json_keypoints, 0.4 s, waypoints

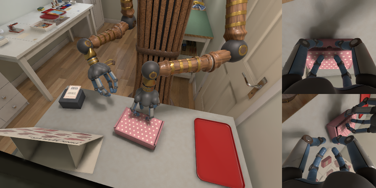R 454 -221 150, 38 53 -75, 87 5 48, 36, tips 0 -28 179, 28 0 179, 0 28 179, -28 0 179. L 513 2 96, 12 -2 -99, -54 84 -8, 61, tips 0 41 179, 41 0 179, 1 -40 178, -41 0 179. Base. Camera 948 48 751, -65 -11 -75, -20 98 3
{"right": {"points": [408.2, -284.7, 240.0, 430.0, -222.0, 136.2, 478.9, -219.2, 163.1], "thumb": [0.0, -27.7, 178.9], "index": [27.6, 0.1, 178.7], "middle": [-0.2, 27.8, 178.9], "ring": [-27.6, 0.1, 178.6]}, "left": {"points": [499.1, 4.7, 215.5, 491.3, 36.2, 93.1, 535.4, -31.5, 99.7], "thumb": [0.0, 40.9, 179.2], "index": [40.7, 0.2, 179.2], "middle": [1.1, -39.7, 178.1], "ring": [-40.6, 0.1, 178.6]}, "base": [0.0, 0.0, 0.000]}

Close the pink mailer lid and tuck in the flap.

{"right": {"points": [352.2, -337.5, 263.6, 391.8, -270.5, 168.1, 439.1, -288.7, 191.2], "thumb": [0.0, -27.4, 178.7], "index": [27.4, 0.4, 178.6], "middle": [-0.3, 27.8, 178.8], "ring": [-27.8, 0.1, 178.5]}, "left": {"points": [507.3, 3.1, 204.3, 489.0, 36.2, 83.3, 533.8, -32.3, 85.5], "thumb": [0.0, 41.5, 179.3], "index": [41.0, 0.3, 179.2], "middle": [0.4, -39.9, 178.5], "ring": [-40.4, 0.9, 178.5]}, "base": [0.3, 0.1, 0.000]}
